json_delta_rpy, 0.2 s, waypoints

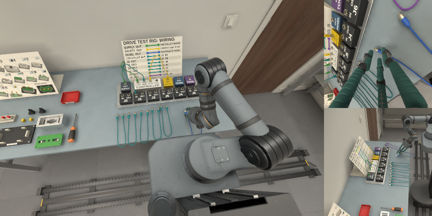R 398 -72 49, 55 8 -83, -29 -92 -28, 30. Base. Head -8 62. Camera 3 160 908, 46 -7 -88, -14 -99 0

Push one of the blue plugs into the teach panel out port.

{"arm": {"position": {"x": 1.0, "y": -0.1, "z": -4.0}, "rotation": {"roll": -0.5, "pitch": 0.1, "yaw": 0.5}}, "head": {"pan": -0.1, "tilt": 0.0}}
